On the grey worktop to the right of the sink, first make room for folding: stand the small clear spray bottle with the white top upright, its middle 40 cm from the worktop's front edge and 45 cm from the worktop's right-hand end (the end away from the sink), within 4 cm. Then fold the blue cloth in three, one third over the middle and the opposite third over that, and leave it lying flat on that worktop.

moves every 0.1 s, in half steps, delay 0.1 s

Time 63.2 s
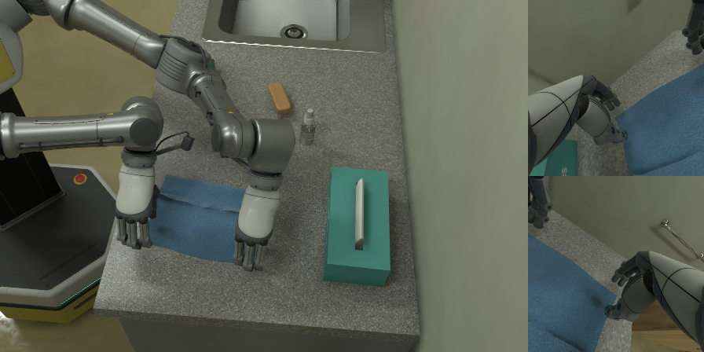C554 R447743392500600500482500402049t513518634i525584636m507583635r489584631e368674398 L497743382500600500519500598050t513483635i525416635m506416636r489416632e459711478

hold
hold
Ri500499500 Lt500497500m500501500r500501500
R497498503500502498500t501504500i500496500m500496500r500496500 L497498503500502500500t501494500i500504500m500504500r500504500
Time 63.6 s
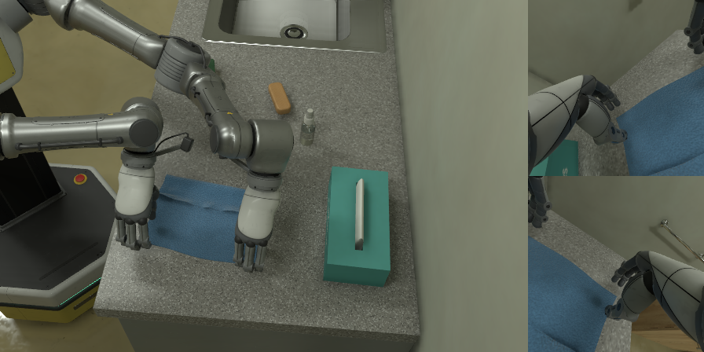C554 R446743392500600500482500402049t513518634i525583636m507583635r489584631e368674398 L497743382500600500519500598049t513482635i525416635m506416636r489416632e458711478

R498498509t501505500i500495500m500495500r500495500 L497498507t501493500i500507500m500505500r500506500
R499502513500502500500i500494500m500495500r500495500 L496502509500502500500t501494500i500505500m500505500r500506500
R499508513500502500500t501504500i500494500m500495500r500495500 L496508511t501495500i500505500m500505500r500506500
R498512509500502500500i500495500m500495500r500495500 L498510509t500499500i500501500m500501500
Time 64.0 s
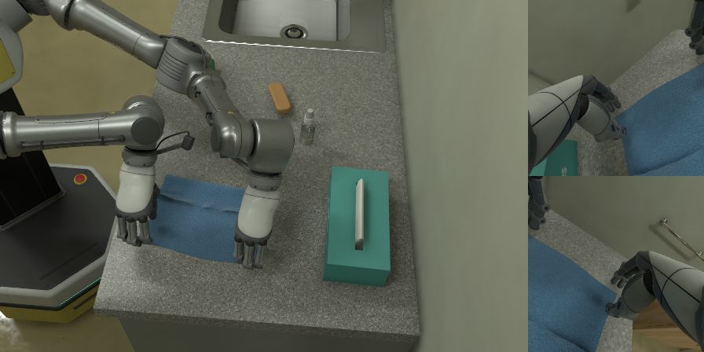C554 R447743394500600500480500402039t514523634i525577636m507578635r489579631e369674399 L497744383500600500520500598036t514475635i525422635m506422635r489422632e459711479

R497510503t501503500 L497510505t501492498i500505499m500503499
R496504501t500500501m500501500 L496504501t500499500i500501500m500502500
Rt500505499i499496499m500499500 Lt500496499i500501500m500501500
Rt500501500i500500499m500499500 L496498501t500491498i500505499m500503499
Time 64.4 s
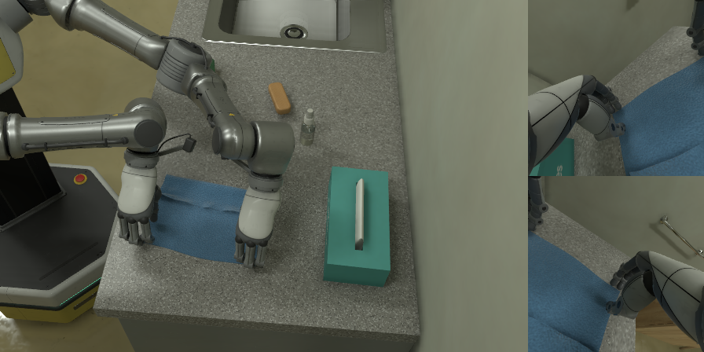C554 R447745395500600500479500402033t514525634i525573636m507575635r489574631e369676400 L498746384500600500520500598029t515471634i525426635m506425635r489425632e459713480

R496500501t500503500i500499500m500499500 L496500501t500499500i500501500m500501500
R498502500t500500501i500502500 L496502501t499505501
hold
R496500501i500501500 L497500503
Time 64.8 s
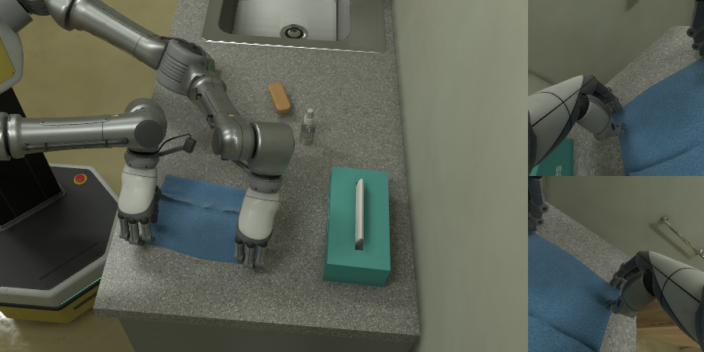C554 R447746395500600500479500402029t515528635i525573635m506574635r489574631e369676400 L498746383500600500520500598029t515471634i525427635m506426635r489425632e459713479

L497500503
R496500501 L496502501
R496502501 L496502501
hold
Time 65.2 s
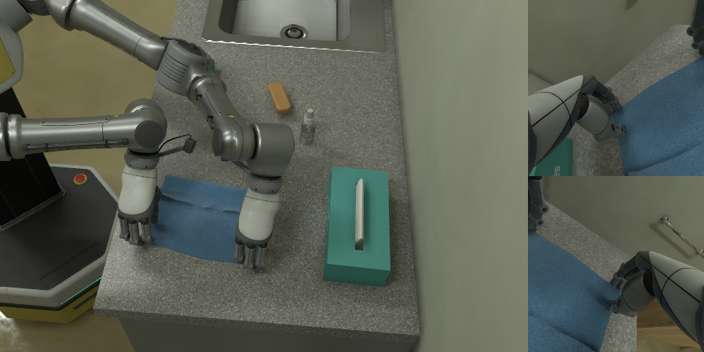C554 R447747395500600500479500402030t515528635i525573635m506574635r489574631e369676400 L498747384500600500520500598030t515472634i525427635m506426635r489425632e459713480

hold
L496498501
hold
R498500498 L496500501
R498502498 L496502501
R496502501
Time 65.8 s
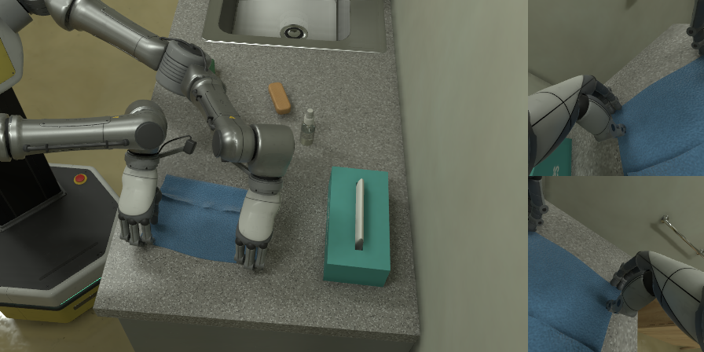C554 R447747395500600500479500402030t515528635i525573635m506574635r489574631e369677400 L498748383500600500520500598030t515472634i525427635m506426635r489425632e459714479

L497500503
R496500501 L495500503
L496502501
R496500501
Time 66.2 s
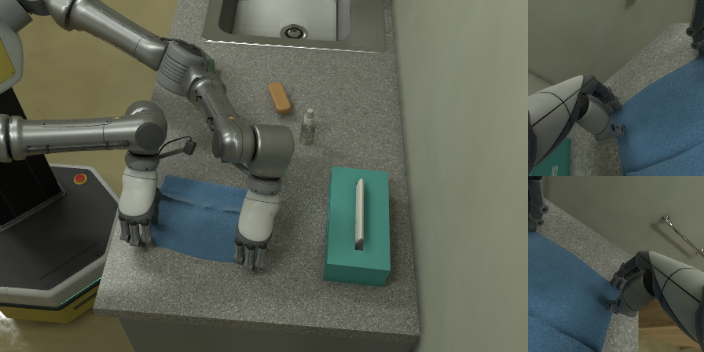C554 R447748395500600500479500402030t515528635i525573635m506574635r489574631e370677400 L497748384500600500520500598030t515472634i525427635m506426635r489425632e459714480

hold
Li500499501
hold
R498500500
R498502500 L497502503
hold
R496502499t500500499 Li501498500
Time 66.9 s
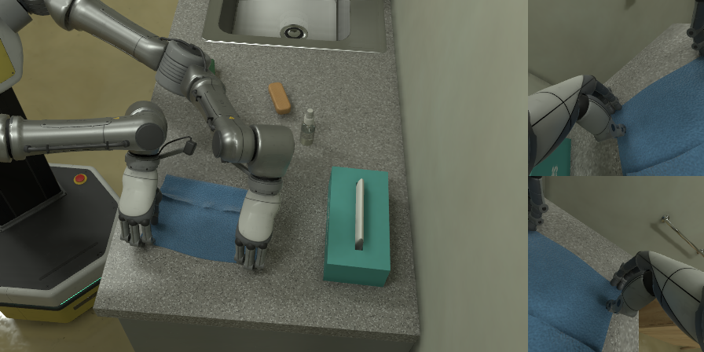C554 R447748395500600500479500402030t515528635i525573635m506574635r489574631e370677400 L497748384500600500520500598030t515473634i525427636m506426635r489425632e459714480

R496504499
L496504501
L496504501500502500500
Rt500501500r500499500
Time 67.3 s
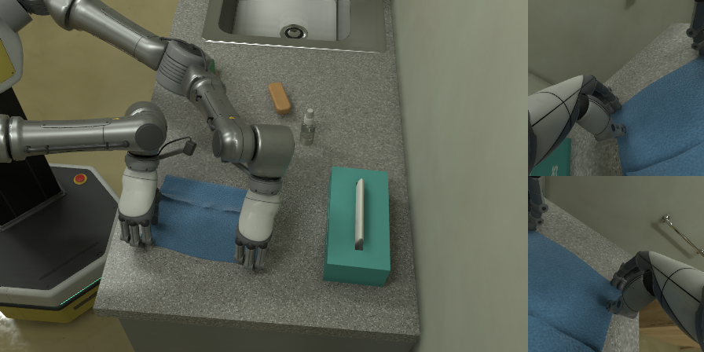C554 R447748395500600500479500402030t515527634i525573635m506574635r489574631e370677400 L497748384500600500520500598030t515473634i525427635m506426635r489425632e459714480

Rt500505499i500498500m500499500r500495500
Rt501509498i500496499m500498499
Rt500508498r500496500
Rt500504500m500499500
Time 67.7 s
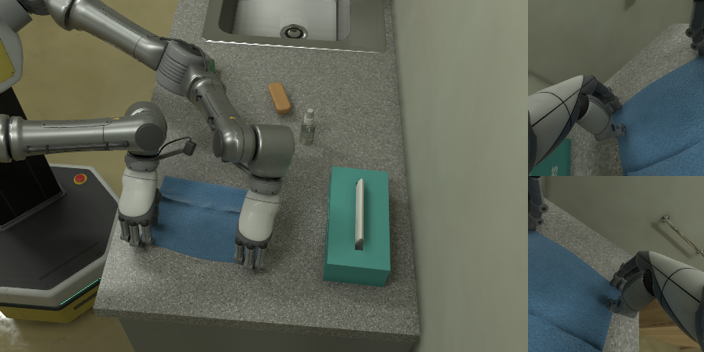C554 R447748395500600500479500402021t516534633i525570634m507572634r489570631e370677400 L497748384500600500521500598030t515473634i525426635m506426635r489425632e459714479

Rt499499501i500500501
Rt499493502i500505501m500502501r500502500 Lt500499500r500501500
Rt499497501i500501501m500499501r500496500 Lt501496500i500503500m500504500r500505500
Rt500502501i500498501m500497501r500495500 Lt501495500i500504500m500505500r500506500
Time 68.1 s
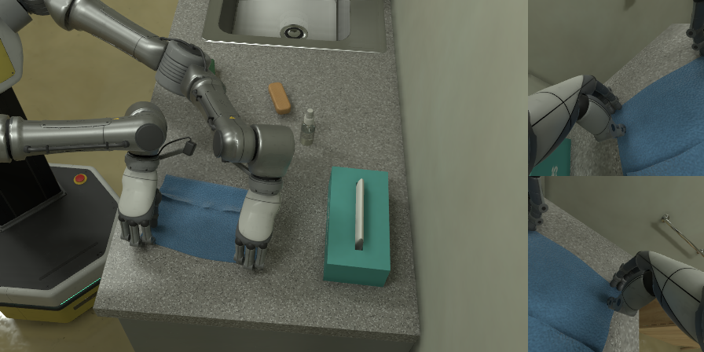C554 R447748395500600500479500402022t516533633i525571635m507572635r489570631e370677400 L498748384500600500521500598029t515472634i525426635m506426635r489426632e459714479

Rt500502501i500498501m500496501r500495500 Lt501495500i500505500m500505500r500506500
Rt500503500i500496500m500496500r500495500 Lt501496500i500505500m500505500r500506500
Rt501504500i500495500m500495500r500495500 Lt501496500i500505500m500505500r500506500
Rt501504500i500495500m500495500r500495500 Lt501496500i500505500m500505500r500506499
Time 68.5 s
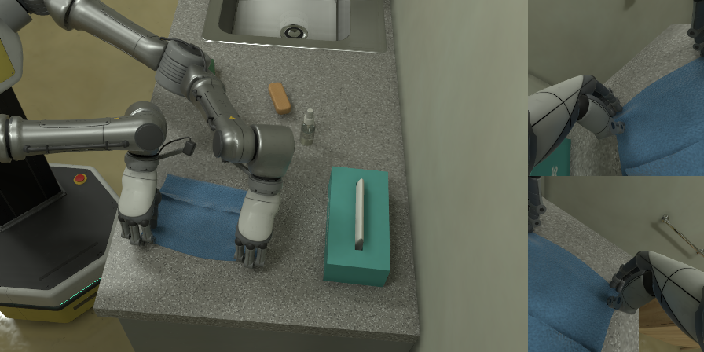C554 R447748395500600500479500402014t516536634i525566635m506566635r489561632e370677400 L497748384500600500521500598017t516467634i525433635m506434635r489435632e459714479

Rt501504500i500495500m500495500r500494500 Lt501495500i500505500m500505500r500506499
Rt501504500i500495500m500495500r500495500 Lt501495500i500505500m500505500r500506500
Rt501504500i500495500m500495500r500494500 Lt501495500i500505500m500505500
Rt501504500i500495500m500495500r500495500 Lt501495500i500505500m500505500r500505500
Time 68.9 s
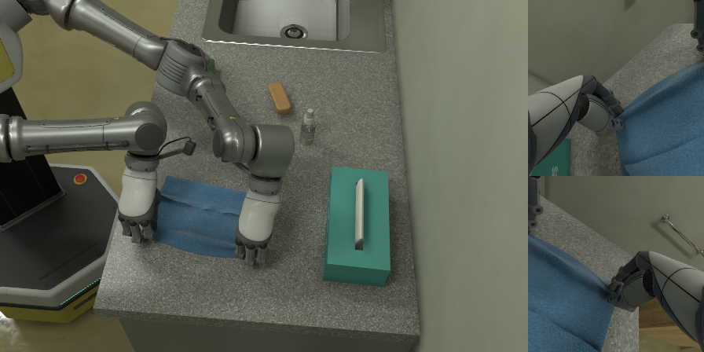C554 R447748395500600500479500402005t517540634i525561635m507561635r489556632e370677400 L497748384500600500521500598007t516463635i525439635m506440635r489442631e459714479

Rt501505500i500495500m500495500 Lt501494500i500505500m500505500r500506500
R498504500t501506500i500494500m500495500 Lt501494500i500505500m500505500
Rt501504499i500498499m500494499 Lt501494500i500505500m500505500r500503500
Rt501506498i499495498m500498499 Lt501493500i500505499m500505500
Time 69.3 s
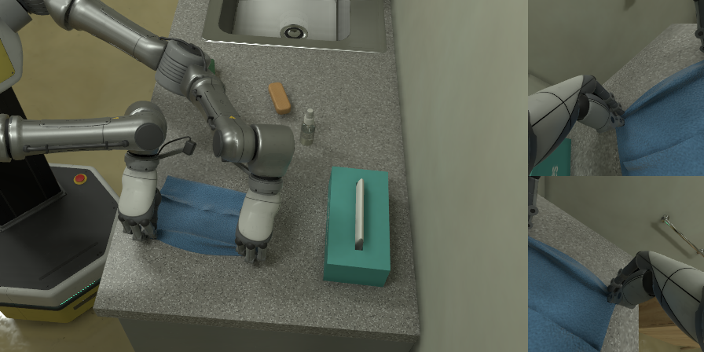C554 R447748395500600500479500402000t517540636i525558637m507555636r489551632e370677400 L497748384500600500521500598000t517459635i525444636m506445636r489448632e459714479

Rt502518494i498488496m500496498 Lt501494498i499503499m500502499
Rt503529489i496483494m499494497 Lt502481494i497509497m500506497
Rt504533485i495482492m499491495 Lt504469487i495515493m499510495
Rt504532485i495482492 Lt505463483i495518491m499512494
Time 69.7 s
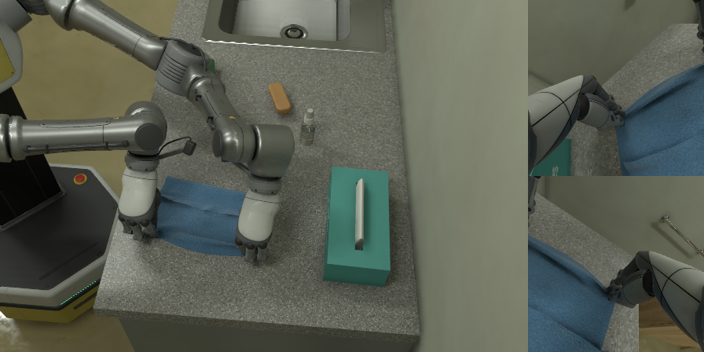C554 R447748395500600500479500402000t517544635i525555636m506554635r489551632e370677400 L497748384500600500521500598000t517458636i525446636m507446636r489448632e459714479

R496496501t504530486 L496498501t505464484i497520491
R497486503t503527487i493488494 L497488503t505464484
R498474509t503525488m499490495 L498474509t505464484
R500462518t502524488 L500460518t505464484
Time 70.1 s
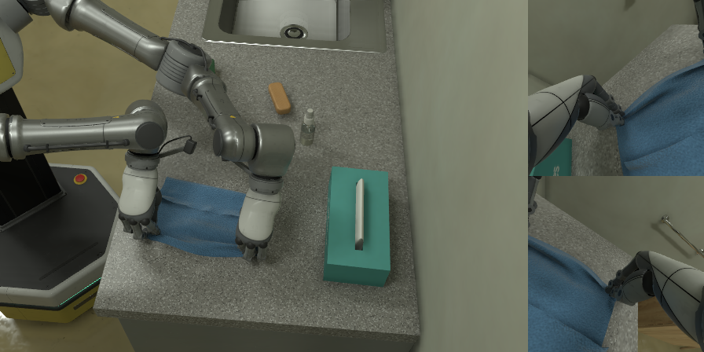C554 R447746395500600500479500402000t519552633i529552635m507555636r489551632e370677400 L498747384500600500521500598000t517458636i524446636m509447636r489448632e459714480

R502460530t502523488 L503458532t505464483
R505466542t502523488m499490495 L503464542t505464483
R507474550t502522489 L506474548t505464483
R507484550t502522489i491484493 L509484549t505464483
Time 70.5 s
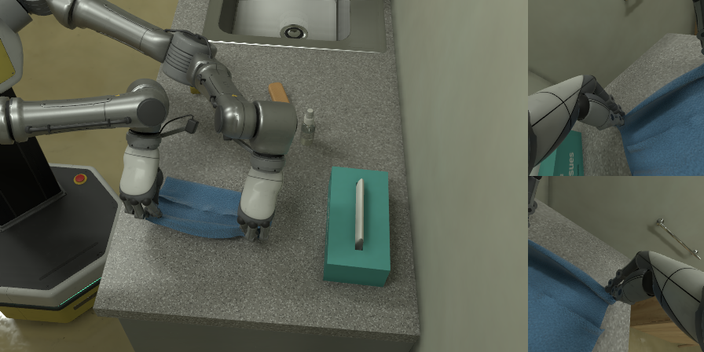C554 R448739403500600500479500402000t519554632i530553635m505547632r489551632e371672404 L499739391500600500521500598000t517458636i525446636m509446636r489448632e462712485

R505490534t502521489 L506490536t505464483
R501496514t502521489 L499496515t505464483
R496498501t498492502i497497499m501509504r500502500 Lt505464483
Ri497498499r500504500 L496498499t505464483
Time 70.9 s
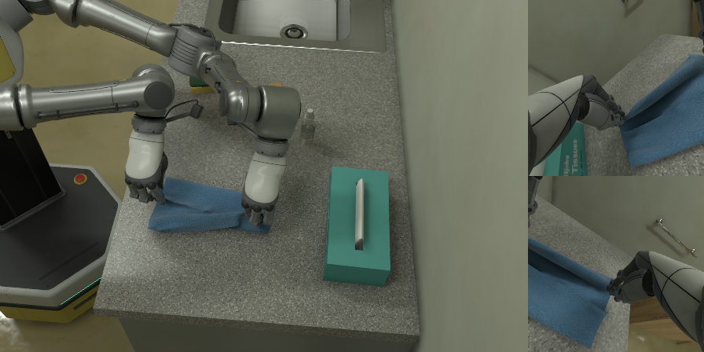C554 R450737408500600500479500402000t519552633i527556636m505547632r489552632e373671408 L500738397500600500521500598000t517458636i524447635m509446636r489448632e464713492

Lt505464483
Rt500506498i497492497m501502501 Lt505464483
Rt501506498m500502501 Lt505463483
R496498501t500499500i498495498m500504502 L497498503t505463483
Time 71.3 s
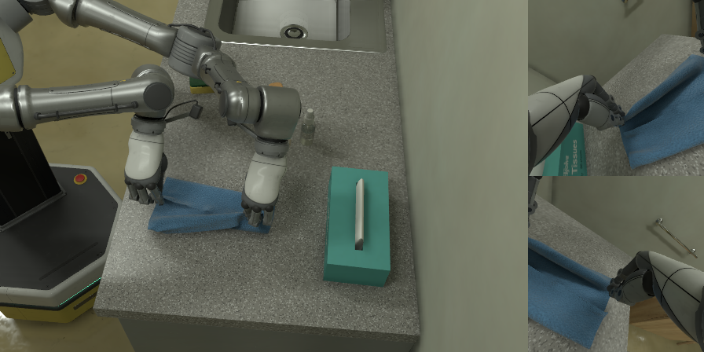C554 R450737409500600500479500402000t519551633i526558637m506550633r489555632e373671408 L500737397500600500521500598000t517458636i524447635m509446636r489448632e464713492

Rt499495501i499497499m500505502 L497498503t505463483
R496498501t499495500 Lt505463483
Rt500497500m500504502 Lt505463483
Rt500498500i499496499 Lt505463483
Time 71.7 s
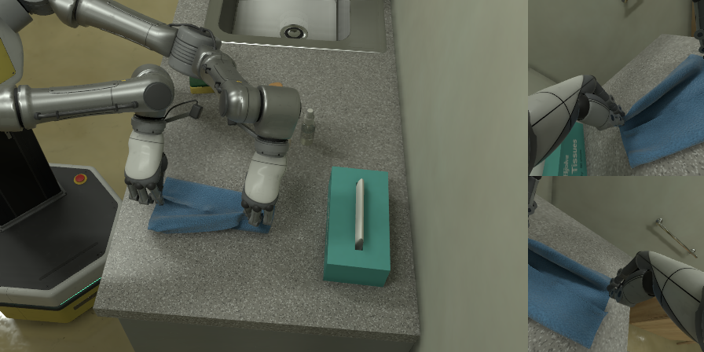C554 R450737409500600500479500402000t519550632i527558637m506550633r489555632e373671409 L500737398500600500521500598000t517458636i524447635m509446636r489448632e464713492

Lt505463483
Ri499497499 Lt505463483
Rt500498500 Lt505463483
Lt505463483
Lt505464483
Ri499498499 Lt505463483
Rt500498500 Lt505463483
Lt505463483
Lt505463483
Lt505463483
Rt500498501 Lt505463483
Lt505463483
Ri500499500 Lt505463483
Lt505463483
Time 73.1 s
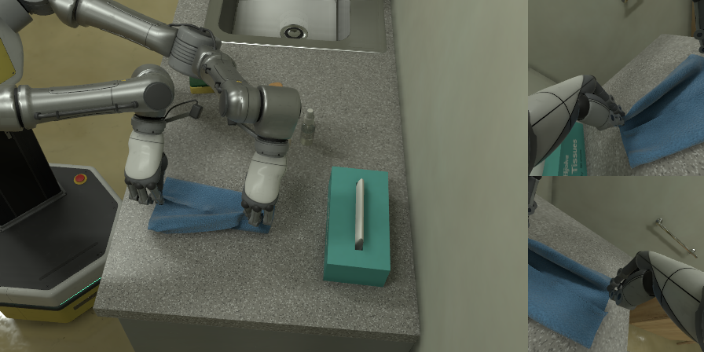C554 R450737409500600500479500402000t518548631i527558636m506551634r489555632e373671409 L500737398500600500521500598000t517458636i525447635m509446636r489448632e464713492

Lt505463483
Lt505463483
Lt505463483
Lt505463483
Lt505463483
Ri499498499 Lt505463483
Lt505463483
Lt505463483
Lt505463483
Lt505463483
Lt505463483
Lt505463483
Lt505463483
Lt505463483
Lt505463483
Rt500498500m500503501 Lt505463483
R497498497500498500500t499492501i500504501m500508502r500506500 Lt505463483
R498500492500494500500t496479502i501516502m500515502r500515501 Lt505463483
R499500486500490500500t495472502i502527502m500524502r500526501 Lt505463483
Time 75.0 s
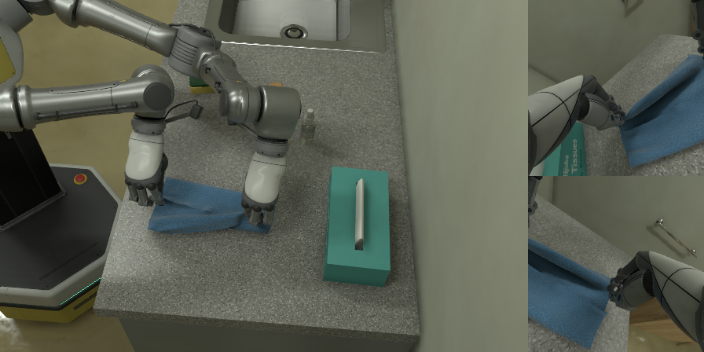C554 R450737408500600500482500402006t517539633i527563637m506560636r489562632e373671408 L500737398500600500521500598000t517458636i524447635m509446636r489448632e464713492

R498500482500488498500t496478501i500518500m500518500r500519500 Lt505463483
R498500480500488498500t498489500i498513499m500513499r500511499 Lt505463483
R498498482500488500500i498502498m500506499 Lt505463483
R500498482500488500500 Lt505463483
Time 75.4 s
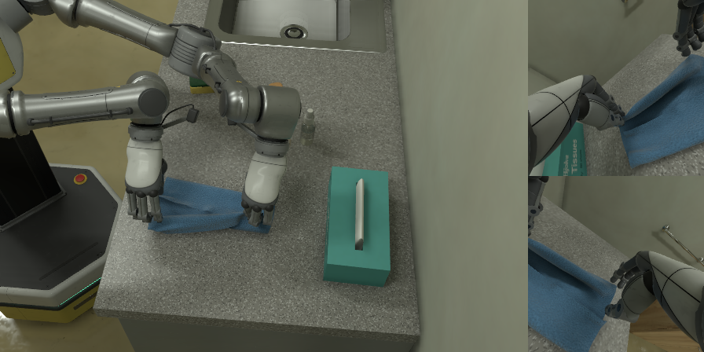C554 R450738404500600500489500401047t513518634i526584637m506580636r489581632e371671405 L500737398500600500521500598000t517458636i524447635m509446636r489448632e464713492

R500500482500488500500t500501500 Lt505463483
R499500486500490500500 Lt505463483
R498498490500494498500 Lt505463483
R497500495i499500499 Lt505463483
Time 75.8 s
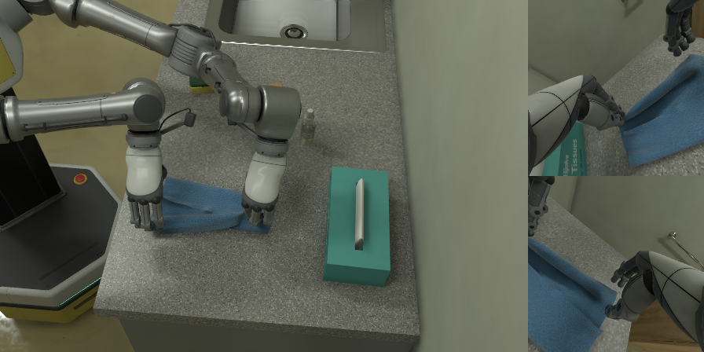C554 R451738400500600500498500400047t513519634i526583636m506582636r489582632e370670402 L500738398500600500521500598000t517458636i524447635m509446636r489448632e464713492

R496502499502498500500t500501500i499499499 Lt505463483
R496508501m501500500 Lt505463483
R496514501500500500500 Lt505463483
R496518501 Lt505463483
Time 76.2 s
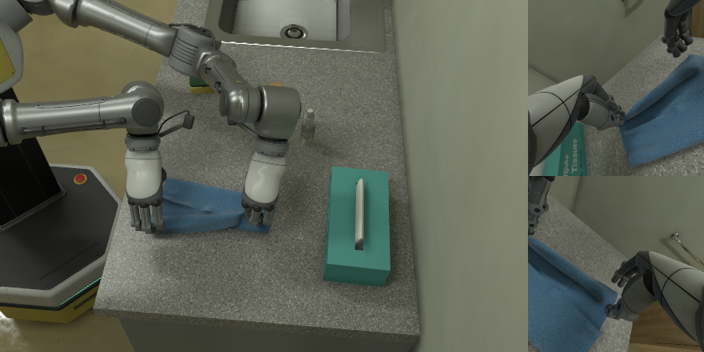C554 R451740400500600500499500400046t514520634i525582635m507582636r489582632e369671401 L500737398500600500521500598000t517458636i524447635m509446636r489448632e464713492

R496522501 Lt505463483
R496522501 Lt505463483
R498518500 Lt505463483
R498512500 Lt505463483
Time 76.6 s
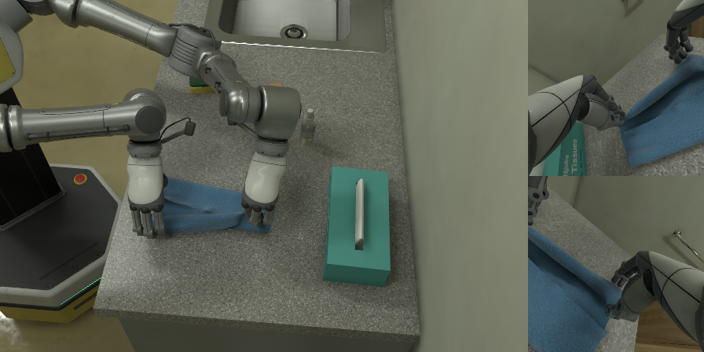C554 R451745400500600500499500400046t514520634i525582635m507582636r489582632e370674401 L500738398500600500521500598000t517458636i524447635m509446636r489448632e464713492

R496508499 Lt505463483
R496504499 Lt505463483
Lt505463483
Lt505463483
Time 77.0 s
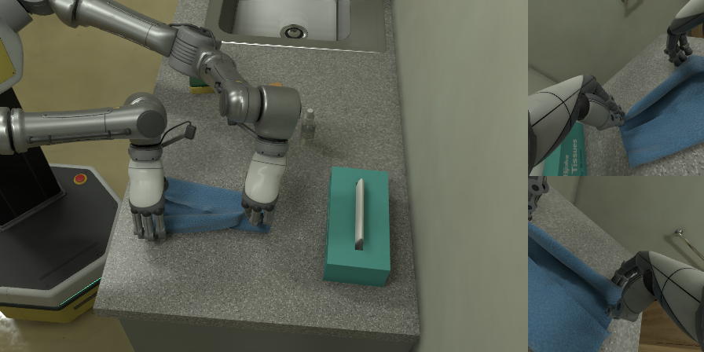C554 R451747400500600500499500400046t514520634i525582635m507582636r489582632e370675401 L500737398500600500521500598000t517458636i524447635m509446636r489448632e464713492

Lt505463483
Lt505463483
Lt505463483
Lt505463483
Lt505463483
Lt505463483
Lt505463483
Lt505463483
Lt505463483
Rt500502500i500498500m500496499r500496500 Lt505463483
Rt501504500i500496500m500494499r500494500 Lt505463483
Ri500496500m500495500r500494500 Lt505463483
Rt501503500i500496500m500496500r500494500 Lt505463483
Rt500503500i500496500m500496500r500494500 Lt505463483
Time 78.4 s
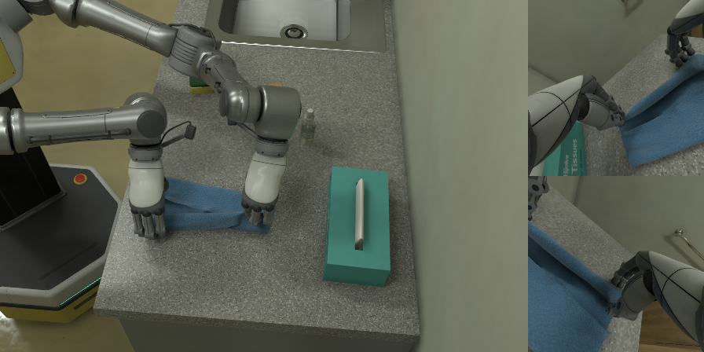C554 R451747400500600500499500400037t514523634i525578635m507576635r489576632e370675401 L500737398500600500521500598000t517458636i524447635m509446636r489448632e464713492

Ri500496500m500495500r500494500 Lt505463483
Rt500503500i500496500m500496500r500494500 Lt505463483
Rt500503500i500496500m500495500r500494500 Lt505463483
Rt500503500i500496500m500495500r500494500 Lt505463483
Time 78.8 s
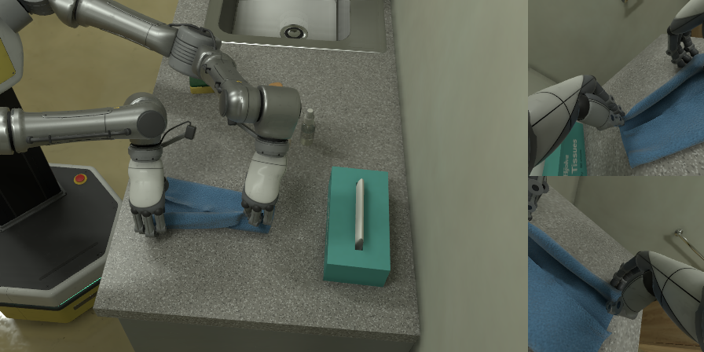C554 R451747400500600500499500400028t515527634i525572635m507570635r489567632e370675401 L500737398500600500521500598000t517458636i524447635m509446636r489448632e464713492

Rt500503500i500496500m500495500r500494500 Lt505463483
Rt501504500i500496500m500495500r500494500 Lt505463483
Ri500496500m500495500r500494499 Lt505463483
Rt501504500i500496500m500495500r500494499 Lt505463483
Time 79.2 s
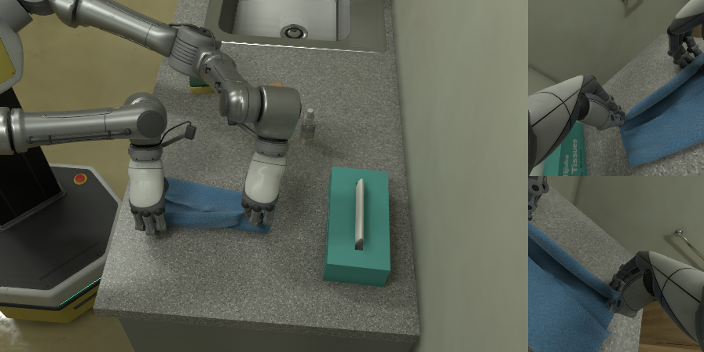C554 R451747400500600500499500400019t515530634i525567635m507564635r489560632e370675401 L500737398500600500521500598000t517458636i524447635m509446636r489448632e464713492

Rt501504500i500496500m500495500r500494500 Lt505463483
Ri500496500m500495500 Lt505463483
Rt501504500i500495500m500495500r500496500 Lt505463483
Rt501504501i500495500m500495500 Lt505463483
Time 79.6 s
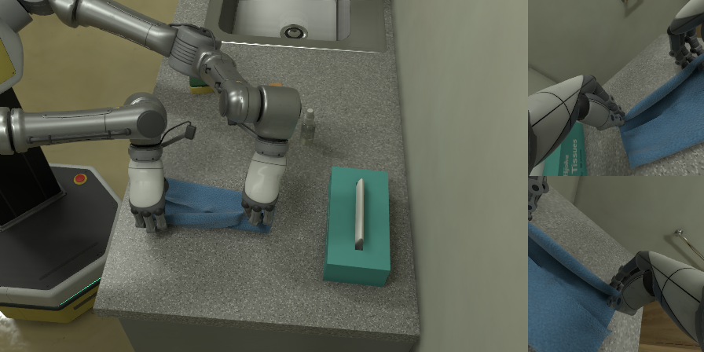C554 R451747400500600500499500400009t516534634i525562635m507558635r489553632e370675401 L500737398500600500521500598000t517458636i524447635m509446636r489448632e464713492

Rt501504501i500495500m500495500 Lt505463483
Rt501505500i500495500m500495500 Lt505463483
Rt501506500i500495500 Lt505463483
Rt501507499i500495499 Lt505463483
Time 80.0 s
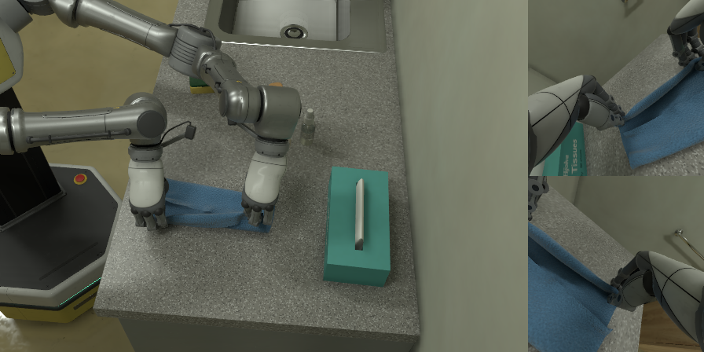C554 R451747400500600500499500400000t517539635i525556636m507553636r489551631e370675401 L500737398500600500521500598000t517458636i524447635m509446636r489448632e464713492

Rt501507500i500495499 Lt505463483
Rt501507498i499497499m499497498 Lt505463483
Rt502519493i497491496m499493496 Lt505463483
Rt504530487i496485493m499490494 Lt505463483
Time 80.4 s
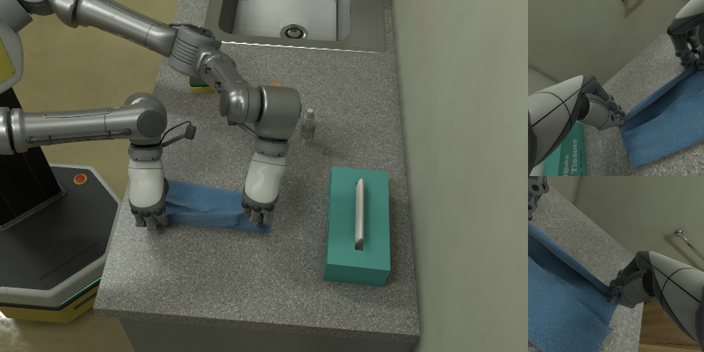C554 R451747400500600500499500400000t517540635i525554635m507553637r489551631e370675401 L500737398500600500521500598000t517458636i524447635m509446636r489448632e464713492

Rt504534485i495482492m499489494 Lt505463483
R496494501t504533485i494484493 Lt505463483
R495486503t504533485i492486494 Lt505463483
R495476505500504500500t504533485i494485493 Lt505463483
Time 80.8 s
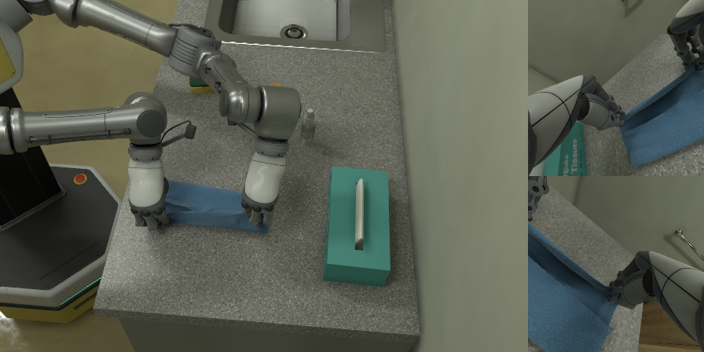C554 R451746400500600500499500400000t517542635i526552635m508554636r489551631e370675401 L500738398500600500521500598000t517458636i524447635m509446636r489448632e464713492

R495472507500510500500t504533485 Lt505463483
R493468516500514500500t504533485 Lt505463483
R492466530500520500500t504533485i496483492 Lt505463483
R491472535500522500500t504533485i497482492 Lt505463483
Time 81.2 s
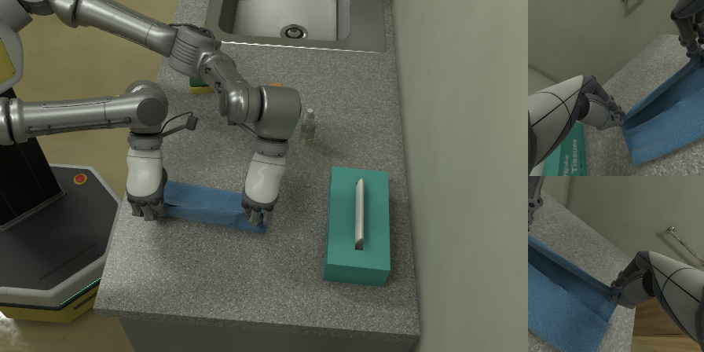C554 R450740403500600500490500400000t517542635i523554635m508554637r489551631e370672403 L500738398500600500521500598000t517458636i524447635m509446636r489448632e464713492

R493484532500516500500t504533485 Lt505463483
R493492522500510500500t504532485i494483492 Lt505463483
Rt504533485 Lt505463483
Rt504533485 Lt505463483
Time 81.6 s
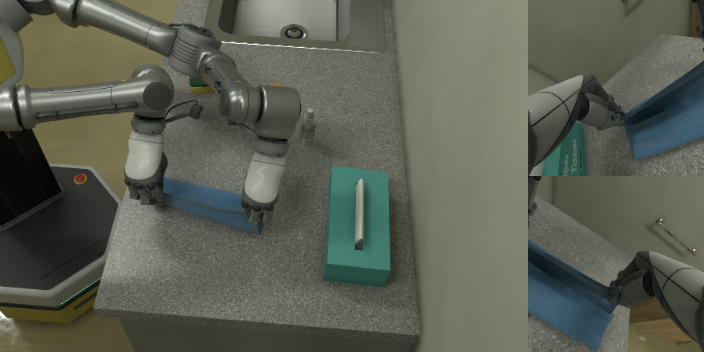C554 R450737409500600500479500402000t517542635i526553635m508554637r489551631e373671408 L500737398500600500521500598000t517458636i524447635m509446636r489448632e464713492

Rt504532485 Lt505463483
Rt504532485 Lt505463483
Rt504532485 Lt505463483
Rt504532485 Lt505463483
Rt504532485 Lt505463483
Rt504532485 Lt505463483
Rt504532485 Lt505463483
Rt504532485 Lt505463483
Rt504532485 Lt505463483
Rt504532485 Lt505463483
Rt504532485 Lt505463483
Rt504532485 Lt505463483
Rt504532485 Lt505463483
Rt504532485 Lt505463483
Rt504532485 Lt505463483
Rt504532485 Lt505463483
Rt504532485 Lt505463483
Rt504532485 Lt505463483
Rt504532485 Lt505463483
Rt504532485 Lt505463483
Rt504532485 Lt505463483
Rt504532485 Lt505463483
Rt504532485 Lt505463483
Rt504532485 Lt505463483
Rt504532485 Lt505463483
Rt504532485 Lt505463483
Rt504532485 Lt505463483
Rt504532485 Lt505463483
Rt504532485 Lt505463483
Rt504532485 Lt505463483
Rt504532485 Lt505463483
Rt504532485 Lt505463483
Rt504532485 Lt505463483
Rt504532485 Lt505463483
Rt504532485 Lt505463483
Rt504532485 Lt505463483
Rt504532485 Lt505463483
Rt504532485 Lt505463483
Rt504532485 Lt505463483
Rt504532485 Lt505463483
Rt504532485 Lt505463483
Rt504532485 Lt505463483
Rt504532485 Lt505463483
Rt504532485 Lt505463483
Rt504532485 Lt505463483
Rt504532485 Lt505463483
Rt504532485 Lt505463483
Rt504532485 Lt505463483
Rt504532485 Lt505463483
Rt504532485 Lt505463483
Rt504532485 Lt505463483
Rt504532485 Lt505463483
Rt504532485 Lt505463483
Rt504532485 Lt505463483
Rt504532485 Lt505463483
Rt504532485 Lt505463483
Rt504532485 Lt505463483
Rt504532485 Lt505463483
Rt504532485 Lt505463483
Rt504532485 Lt505463483
Rt504532485 Lt505463483
Rt504532485 Lt505463483
Rt504532485 Lt505463483
Rt504532485 Lt505463483
Rt504532485 Lt505463483
Rt504532485 Lt505463483
Rt504532485 Lt505463483
Rt504532485 Lt505463483
Rt504532485 Lt505463483
Rt504532485 Lt505463483
Rt504532485 Lt505463483
Rt504532485 Lt505463483
Rt504532485 Lt505463483
Rt504532485 Lt505463483
Rt504532485 Lt505463483
Rt504532485 Lt505463483
Rt504532485 Lt505463483
Rt504532485 Lt505463483
Rt504532485 Lt505463483
Rt504532485 Lt505463483
Rt504532485 Lt505463483
Rt504532485 Lt505463483
Rt504532485 Lt505463483
Rt504532485 Lt505463483
Rt504532485 Lt505463483
Rt504532485 Lt505463483
Rt504532485 Lt505463483
Rt504532485 Lt505463483
Rt504532485 Lt505463483
Rt504532485 Lt505463483
Rt504532485 Lt505463483
Rt504532485 Lt505463483
Rt504532485 Lt505463483
Rt504532485 Lt505463483
Rt504532485 Lt505463483
Rt504532485 Lt505463483
Rt504532485 Lt505463483
Rt504532485 Lt505463483
Rt504532485 Lt505463483
Rt504532485 Lt505463483
Rt504532485 Lt505463483
Rt504532485 Lt505463483
Rt504532485 Lt505463483
Rt504532485 Lt505463483
Rt504532485 Lt505463483
Rt504532485 Lt505463483
Rt504532485 Lt505463483
Rt504532485 Lt505463483
Rt504532485 Lt505463483
Rt504532485 Lt505463483
Rt504532485 Lt505463483
Rt504532485e504516501 Lt505463483
Rt504532485e503528495 Lt505463483
